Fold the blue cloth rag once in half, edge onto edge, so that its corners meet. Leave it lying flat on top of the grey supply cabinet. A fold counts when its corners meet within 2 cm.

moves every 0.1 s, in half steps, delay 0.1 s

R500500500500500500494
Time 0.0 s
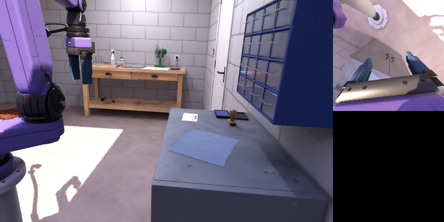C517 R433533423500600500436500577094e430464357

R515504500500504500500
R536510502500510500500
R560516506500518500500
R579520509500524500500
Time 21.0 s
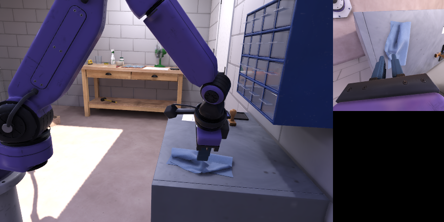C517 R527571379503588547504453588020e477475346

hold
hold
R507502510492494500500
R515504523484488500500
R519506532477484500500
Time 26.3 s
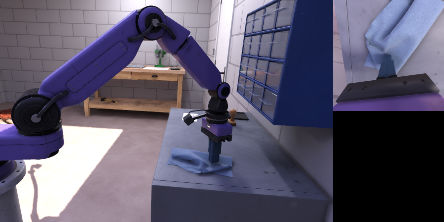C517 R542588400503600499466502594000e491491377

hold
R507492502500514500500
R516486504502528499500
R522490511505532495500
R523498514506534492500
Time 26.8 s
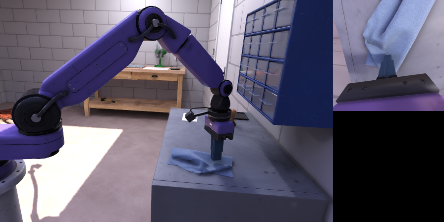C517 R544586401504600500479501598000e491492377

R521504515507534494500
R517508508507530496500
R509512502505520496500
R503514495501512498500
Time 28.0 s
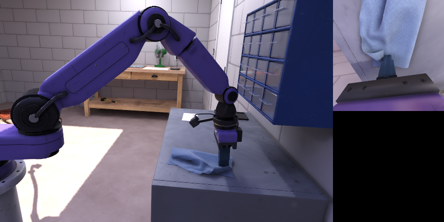C517 R548590394509600503507496600000e493492374

R502500468
R500500471
R501500473
R503500472
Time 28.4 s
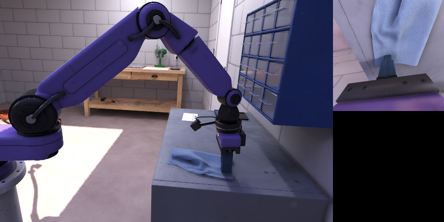C517 R548590387509600503507496600000e493491370

R503500472
R501498473
R501492473499500498500
R499486475499500496500
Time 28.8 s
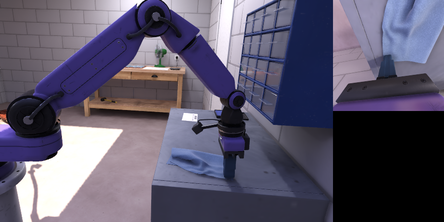C517 R549589381509600503507496600000e493490366

R493474483
R487462489
R480456495501500502500
R477456500501500504500
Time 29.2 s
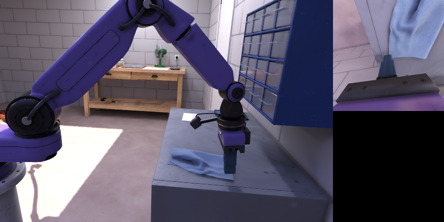C517 R547582378511599503507496600000e490485363

R482466503502500506500
R488480503
R494492502
R499500502501500502500
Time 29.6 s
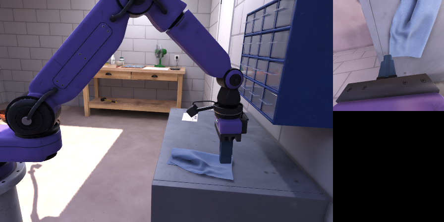C517 R543576378508600504507496600000e485481362

R501500502
hold
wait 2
R487508497499506502500
R474518497497514505500
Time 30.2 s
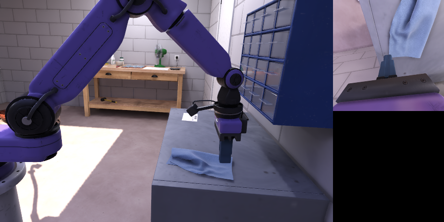C517 R543576378507600504507495600000e485481362

R462534496495520505500
R451546497494524508500
R456546500493522510500
R469540502494518508500
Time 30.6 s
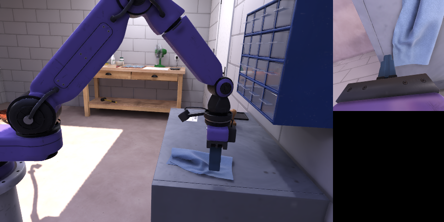C517 R535583378503600500521499598000e485481364

R484530502495510504500
R494520502
R500510506500500500500
R501504510
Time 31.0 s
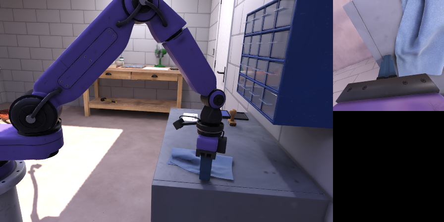C517 R531590378499600496529504595000e487484367

R502502516
R505500519
R505500519
R505500517
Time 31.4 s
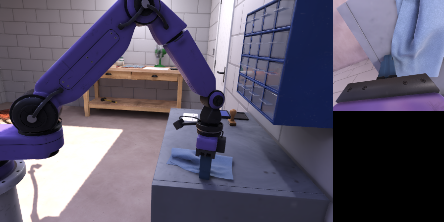C517 R531591381499600497529503596000e488485369

R502500516
R501500512
R502500508
R501498502
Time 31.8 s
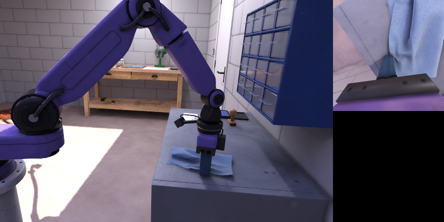C517 R532591385499600497529504596000e488485371

R498494494500502500500
R495486489500504500500
R488472493500508500500
R480462502500510500500
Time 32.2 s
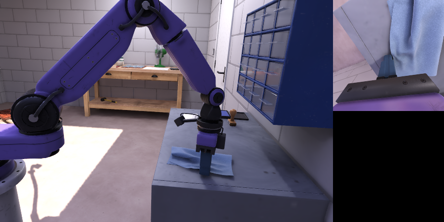C517 R532589384499600497531503595000e487484370

R469460515500510500500
R461466525500512500500
R466478526500510500500
R479490520
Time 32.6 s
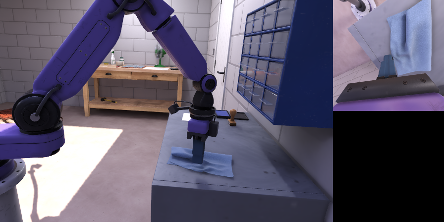C517 R525581387499600497539503592000e479478371

R489496511501502502500
hold
R500500500
hold
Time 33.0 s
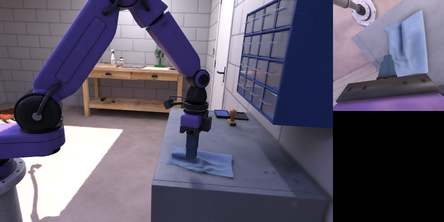C517 R522579390499600497541503591000e477477372

hold
R493508512500498500500
R484518525500496500500
R482530532
R484538533
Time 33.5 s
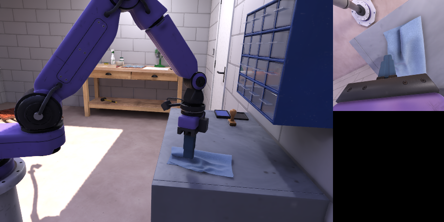C517 R520582393499600497539503592000e477477374

R489534528
R495524520
R501514518
R506506521
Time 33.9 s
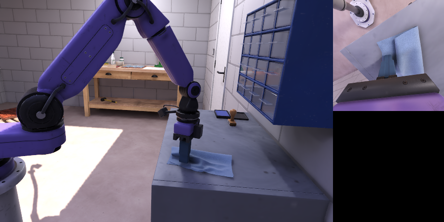C517 R518589399499600497539504592000e479481379

R509502525
R509502526
R509500526
R512500528
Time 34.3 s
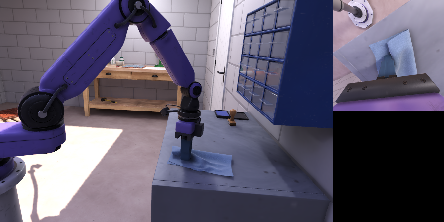C517 R520589404499600497539503592000e481483383

R511500526
R509498525
R508490521
R507480517
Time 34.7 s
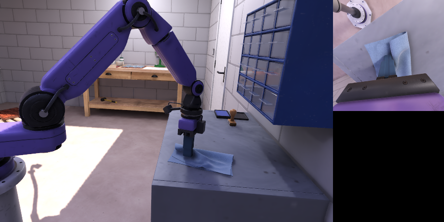C517 R522589410498600497539503592000e481485386

R505466511502500499500
R505452503504500499540
R507438490503500497540
R509430481503500497540
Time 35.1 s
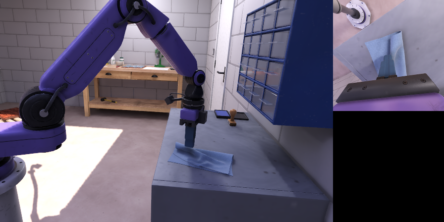C517 R523580412499600499539501592000e479482385

R509432479502500499535
R509438481
R506454486
R504472491
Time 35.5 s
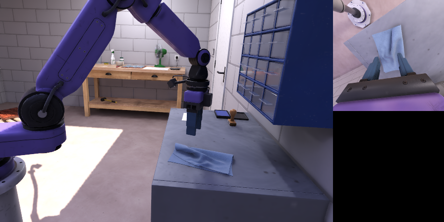C517 R525565407500600500539500592050e474476379

R503488495
hold
hold
hold
hold
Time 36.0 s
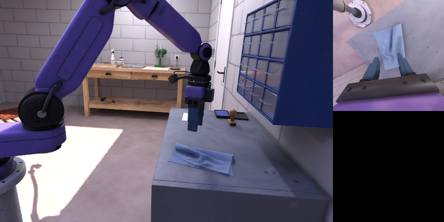C517 R526563406500600500540500592050e473475378

R492508502502506499472
R485518504502514499500
R479532506502524499500
R472544506502530499500
R471552506501532498500
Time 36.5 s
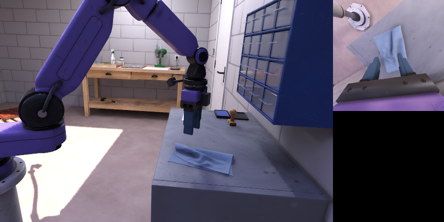C517 R523567407500600501549499587049e472475379

R471554508501532498500
R475554507504528499500
R479552506502522499500
R486542502499514498500
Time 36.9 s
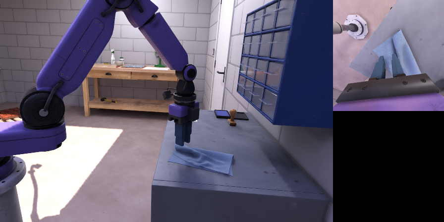C517 R517579409502600502568497573022e473476382

R494534502501506498500
R499528502502502499500
R503524503
R503516503
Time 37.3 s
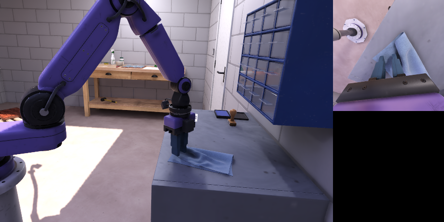C517 R515587409503600503573496568022e475479385

R501510502
R500506500
R500504500
hold
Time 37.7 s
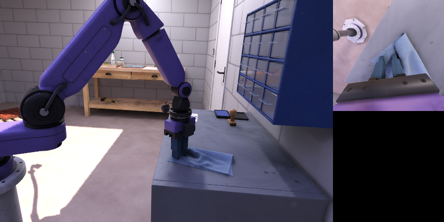C517 R515590410503600503573496568022e477481386

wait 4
R500502500500500500493
hold
hold
hold
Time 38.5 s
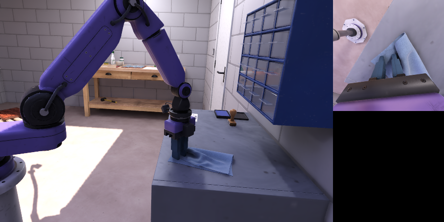C517 R515590410503600503573496568015e477481386

hold
hold
R500502500500500500494
hold
hold
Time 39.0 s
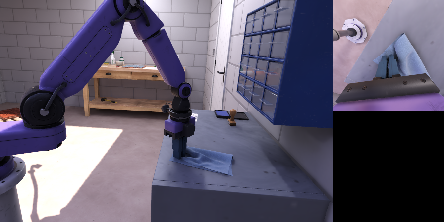C517 R515590410503600503573496568008e477481386

hold
R500502500500500500495
hold
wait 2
R500500500503500497500
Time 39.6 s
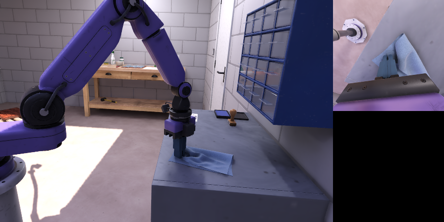C517 R515590410503600503573496568003e477481386

R498494499507500490500
R497492497509502489500
R499496498505500495490
hold
